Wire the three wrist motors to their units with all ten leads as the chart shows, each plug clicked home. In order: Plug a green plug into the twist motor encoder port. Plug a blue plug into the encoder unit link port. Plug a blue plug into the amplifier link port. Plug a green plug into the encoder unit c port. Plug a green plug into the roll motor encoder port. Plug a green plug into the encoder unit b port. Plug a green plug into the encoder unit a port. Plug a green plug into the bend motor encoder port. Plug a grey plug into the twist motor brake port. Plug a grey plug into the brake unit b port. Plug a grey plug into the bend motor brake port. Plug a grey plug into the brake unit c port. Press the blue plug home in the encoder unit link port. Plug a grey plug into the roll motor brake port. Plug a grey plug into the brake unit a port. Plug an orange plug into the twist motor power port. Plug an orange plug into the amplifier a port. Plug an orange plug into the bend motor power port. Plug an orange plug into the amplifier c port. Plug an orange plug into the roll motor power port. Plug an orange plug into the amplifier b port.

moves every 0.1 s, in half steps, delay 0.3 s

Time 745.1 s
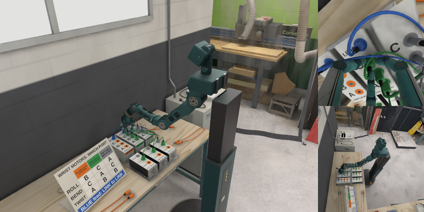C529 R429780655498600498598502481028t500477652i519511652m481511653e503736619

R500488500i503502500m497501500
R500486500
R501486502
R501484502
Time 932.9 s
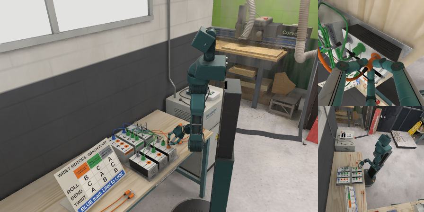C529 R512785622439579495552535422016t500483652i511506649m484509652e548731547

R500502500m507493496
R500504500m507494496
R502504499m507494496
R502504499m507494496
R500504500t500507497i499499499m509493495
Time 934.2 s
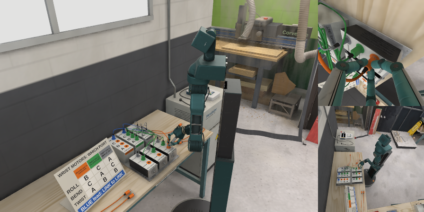C529 R512786622440580495552535422013t500483652i508505648m485509651e548731548

Rt499515492i491495494m517486489
R497500499t499516492i489494493m518485488
Rt499516492m518485488
R497502499t499516492m518485488
Rt499516492m518485488
R497504499t499516492m518485488
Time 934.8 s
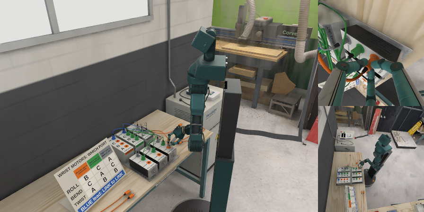C529 R512786622440580495552535422012t500483652i508504647m485509651e548731548

Rt499516492m518485488
R499506498t499516491m518485487
R497508499t499516491i490495494m518485487
R497508499t499516492m518485488
R497508499t499516492m518485488
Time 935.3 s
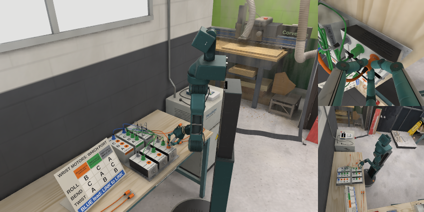C529 R512786622439579495552535422012t500483652i508504647m485509651e548731548

R497510499t499516492m518485488
Rt499516492m518485488
R497510499t499516492i491495495m518485488
R496512500t499516492m518485488
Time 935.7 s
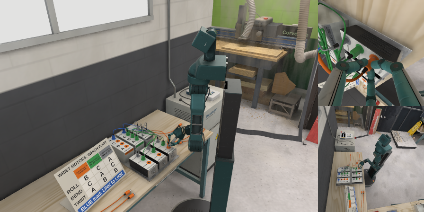C529 R512787622439579495552536422012t500483652i507504647m485509651e548731548

Rt499516492m518485488
R496512500t499516492m518485488
Rt499516492m519485488
R497510499t499516492m519485488
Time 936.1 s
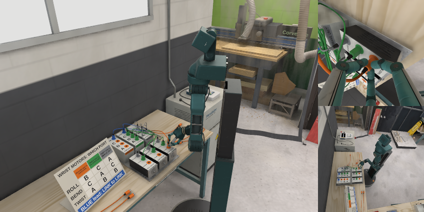C529 R512787623439579495552536422012t500483652i507504647m485509651e548731548

R497510499t499516492m519485488
R497510499t499516491m519485487
R497510499t499516491m519485487
Rt499516491i491496495m519484487
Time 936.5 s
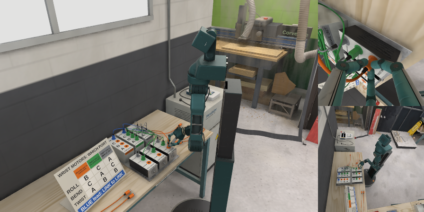C529 R512788622439579495552536422012t500483652i507504647m485509651e548731548

Rt499516492m519484488
Rt499516492m519484488
Rt499516492i492496496m519484487
Rt499516492i492496496m519484487
Rt499517492i492496496m519484487
Rt499517492i492496496m519484487
Rt499517492i492496496m519484487
R497508499t499517492i492496496m519484487
R497504499t499517491i492496496m519484487
Rt499517491i492496496m519484487
R497502499t499517492m519484487
R499500498t499517492m519484487
R499498498t499517492m519484487
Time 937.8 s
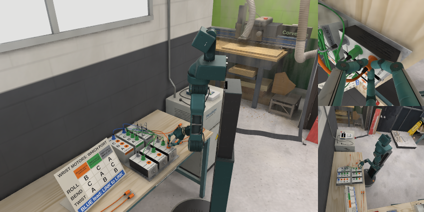C529 R512788622439579495552536422012t500483652i507504647m485509651e548731548

R497496499t499516492i492496496m518484488
Rt499512494i497499499m514487491
R499494498t499514492i495498497m516486489
Rt499516492i492496496m518484488
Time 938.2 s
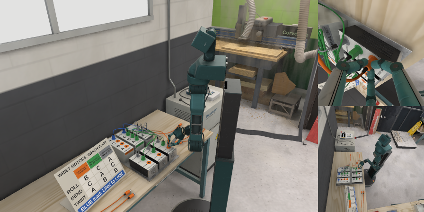C529 R512788622440580495552535422012t500483652i508504648m485509651e548731548

Rt499517491i491496495m519484486
Rt499517491i491496495m519484486
Rt499517491i491496495m519484486
Rt499517491i491496495m519484486
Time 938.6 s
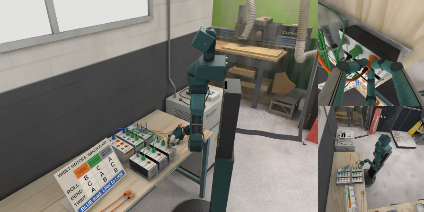C529 R512788622440580495552535422012t500483652i508505648m485509652e548731548

Rt499517491i491496495m519484486
Rt499517491i491496495m519484486
Rt499517491i491496495m519484486
Rt499517491i491496495m519484486
Rt499517491i491496495m519484486
Rt499517491i491496495m519484486
Rt499517491i491496495m519484486
R500498500t499517491i491496495m519484486
R500500500t499511495i494497497m513489492
Rt500503499i499499499m503497498
Rt500499500i501500500m499500500
Rt500499500i502501500m499501500
Rt500498500i503502501m499501500
Rt500499499
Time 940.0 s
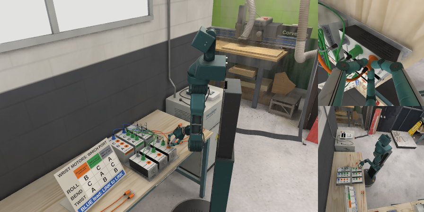C529 R512788622440580495552535422013t500483652i508504648m484509652e548731548

Ri501501500
hold
Rt500498500i501501500m498501500
R501496502
R503490501t500499500
R503488501t500499500i504503502
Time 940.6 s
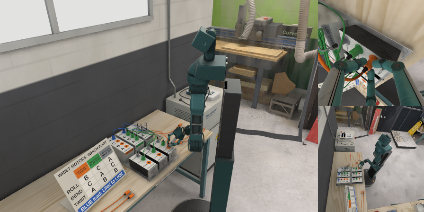C529 R512788622439579495552535422018t500480652i510506648m482510652e548731548

R502490499i506504503
R503490501i507504503
R505488502t500498500i506504502m499501500
R513482505
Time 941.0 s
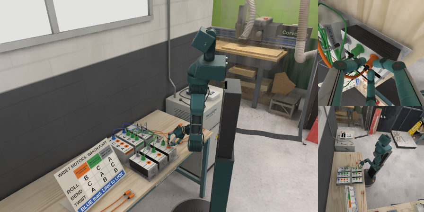C529 R512786623439579495552535422023t500478652i513507649m481511652e548731548

R521476509i503502501
R524472512
R523472514
R522472512
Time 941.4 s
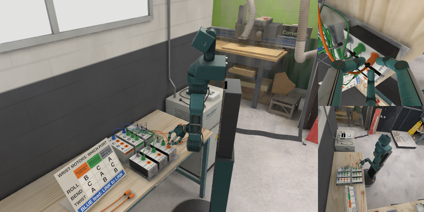C529 R514783623439579495552535422030t500476652i520511652m480512652e546731548

R520476511
R511486506
hold
hold
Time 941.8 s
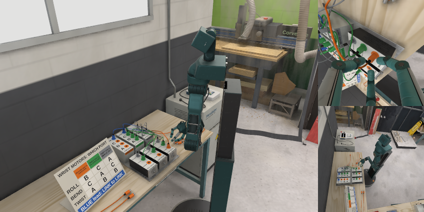C529 R519777626439579495552535422031t500476652i521512652m479512652e543732552

R506504510502498495500
R514508524506496489500
R524510542510492483500
R531514554512490478500
R531514563513490475500
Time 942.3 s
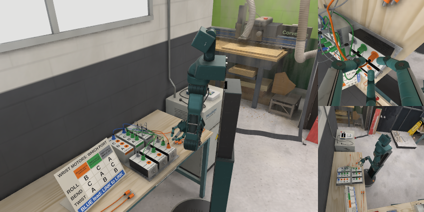C529 R520776627440580496553535423031t500476652i521512652m479512652e543733554

R526514567515490474500
R522516569515490474500
R518518570515490474500
R515516572517490473500
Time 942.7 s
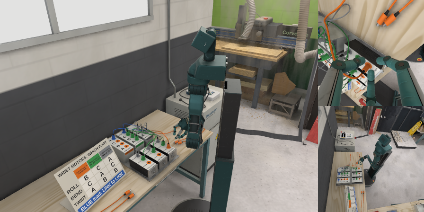C529 R526779638453588499563533429031t500476652i521512652m479512652e547735562

R513514573517490473500
R511514573518492475500
R507514575516492476500
R505512574515492474500
